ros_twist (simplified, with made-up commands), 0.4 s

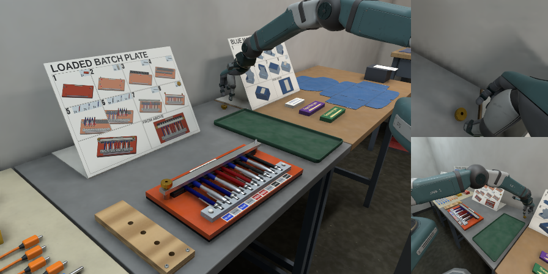R 456 -667 58, 0 0 -100, 49 -87 0, 22, tips 15 21 125, 15 72 126, 6 43 74. Base. Camera 570 596 460, -3 -91 -42, -100 1 5

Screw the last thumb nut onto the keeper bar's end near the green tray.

twist: {linear: {x: 0.017, y: 0.006, z: -0.095}, angular: {x: 0.00, y: 0.00, z: 0.02}}
gripper: {position: 0.022}
thumb: {thumb_x: 0.000, thumb_y: 0.000, thumb_z: 0.000}
index: {index_x: 0.000, index_y: 0.000, index_z: 0.000}
middle: {middle_x: 0.000, middle_y: 0.000, middle_z: 0.000}
cmd_vel: {linear: {x: 0.000, y: 0.000}, angular: {z: 0.000}}
